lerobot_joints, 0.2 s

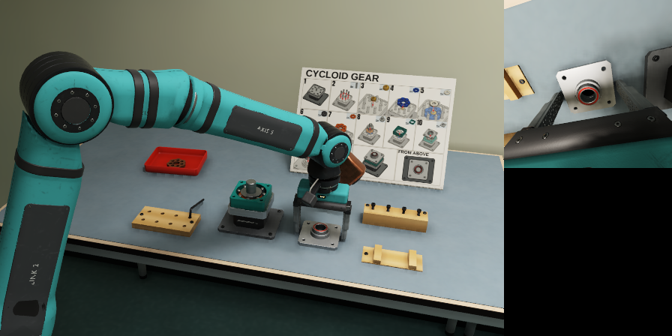R joints 52 16 102 0 63 -45, 506 -561 20, 0 0 -100, 11 99 0, 100. Camera -499 -557 749, 86 14 -49, 15 -99 -1
{"j1.pos": 51.6, "j2.pos": 15.7, "j3.pos": 101.5, "j4.pos": 0.0, "j5.pos": 62.5, "j6.pos": -45.1, "grip.pos": 91}

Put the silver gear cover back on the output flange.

{"j1.pos": 51.6, "j2.pos": 15.9, "j3.pos": 101.8, "j4.pos": 0.0, "j5.pos": 62.0, "j6.pos": -45.1, "grip.pos": 91}
